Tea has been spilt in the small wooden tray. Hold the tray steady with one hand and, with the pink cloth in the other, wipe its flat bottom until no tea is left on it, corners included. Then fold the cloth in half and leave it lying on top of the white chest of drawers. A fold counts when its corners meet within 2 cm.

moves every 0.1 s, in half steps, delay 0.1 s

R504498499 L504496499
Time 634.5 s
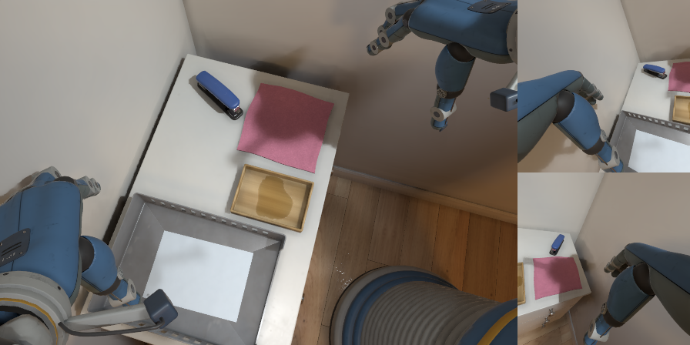C572 R570642338500600500452500588153t526483696i537667699m507668700r478668694e666499290 L444635265500600500548500412154t526517696i537333698m507332700r478331694e506504159

Ri499500500m500497500
Ri496500500m500469498r500484502
Ri493500499m501431477r500434490
Ri492500499m503416440r502408454
Ri494501499m503442434r504425417
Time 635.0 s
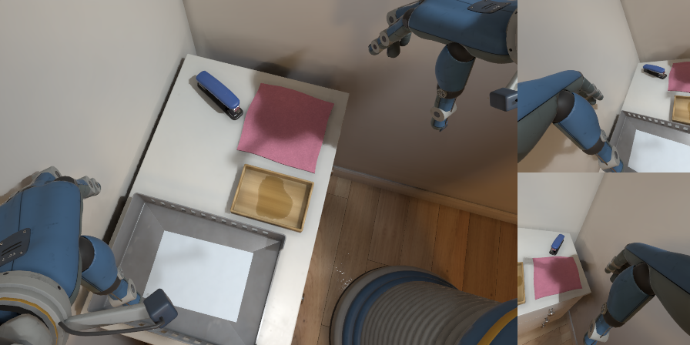C572 R570642338500600500452500588129t526483696i531666698m508610684r478617689e666499290 L444635265500600500548500412154t526517696i537333698m507332700r478331694e506505159

Rm502477456r504468430
Ri499500500m501495483
Rm501499491r500500491
Rm500500493r500500497
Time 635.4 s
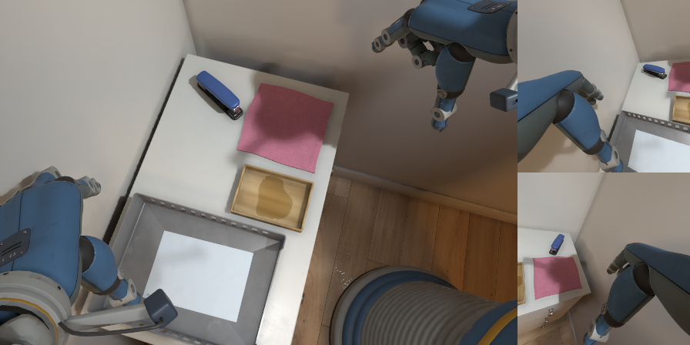C572 R570642338500600500452500588110t527482696i527668697m510570627r482565609e666499290 L444635265500600500548500412154t526517696i537333698m507332700r478331694e506505159

Li499500500m500503500
Li496500500m500531498r500517502
Li493500499m501569477r500566490
Li492500499m503583440r502592454
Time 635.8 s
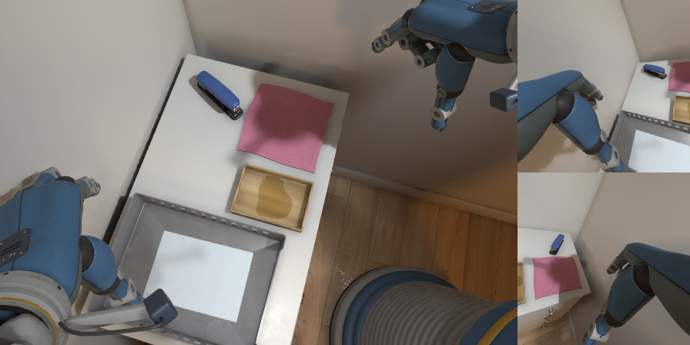C572 R570642338500600500452500588110t526482696i527667697m510570620r482565607e666499290 L444635265500600500548500412153t526517696i535333698m507343699r478336694e506505159

Li494500499m503558434r504575417
Li497500500m502523456r504532430
hold
Lm500501491r500500490
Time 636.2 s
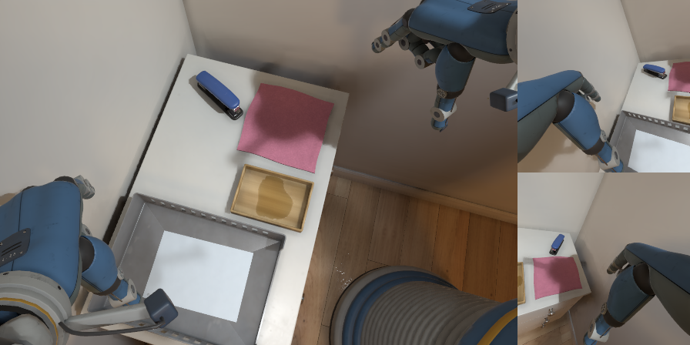C572 R570642338500600500452500588110t526482696i527667697m510570620r482565607e666499290 L444635265500600500548500412110t527518696i527333697m510430628r482436611e506504160

Lm501500493
Lr500500499
R502496499501500502500
R499496503
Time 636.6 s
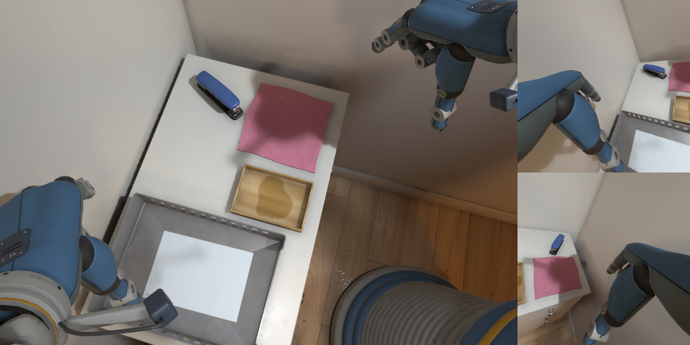C572 R570642338500600500452500588110t526482696i527667697m510570620r482565607e666499290 L444635265500600500548500412110t527518696i527333698m511430620r482436607e506505159

R493494505501498504500
R488494509504496505500
R483492511505496507500e489516515
R479492512505494507500
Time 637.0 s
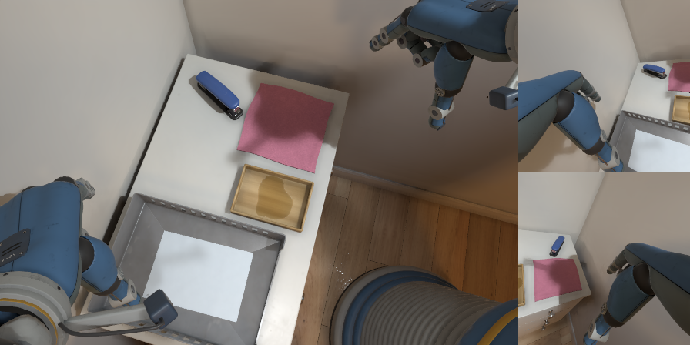C572 R568642339499600501451499587110t526482696i527667697m510570620r482565607e666499290 L444635265500600500548500412110t527518696i527333698m511430620r482436607e506505159

R475490512505494509500
R472490515506492510500
R465488516507492512500
R463488516507490512500
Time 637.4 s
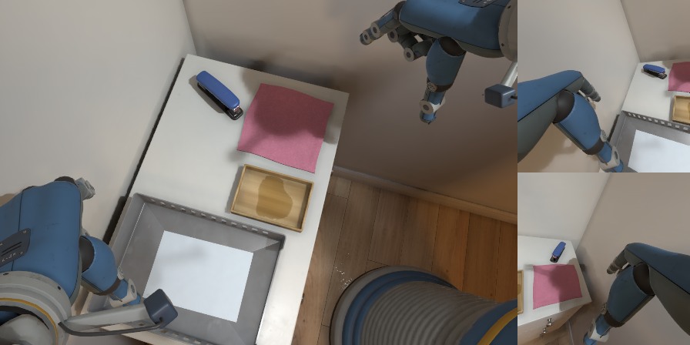C572 R564641341495600504448494585110t526482696i527667697m510570620r482565607e665501291 L444635265500600500548500412110t527518696i527333698m511430620r482436607e506505159

R459488516507488512500
R458488514508488514500e484522519
R456488513506486515500e481522518
R454488509506486515500e481524516
